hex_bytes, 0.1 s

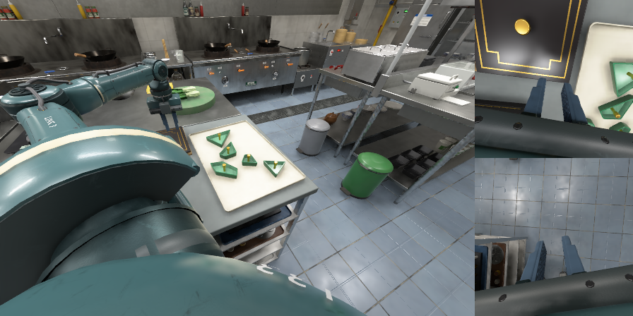R 479 286 41, 32 91 27, 64 0 -77, 25. L -262 354 583, 0 100 1, 95 0 32, 25. Base. Head 50 42. Camera 1305, 0 67 74, 100 0 0

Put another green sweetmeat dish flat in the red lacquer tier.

800800800800800800C4F8399578067F58508A5C55800800800800800
